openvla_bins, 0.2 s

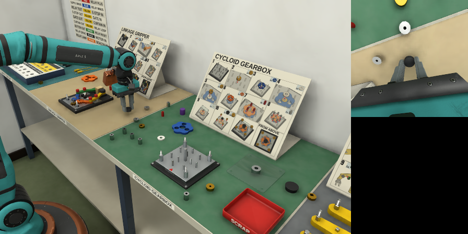R -211 -41 1300, 0 87 50, -77 32 -55, 26. Base. Camera 1498, 0 -87 -50

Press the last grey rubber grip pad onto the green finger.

128 122 124 128 128 128 0 128 128 128
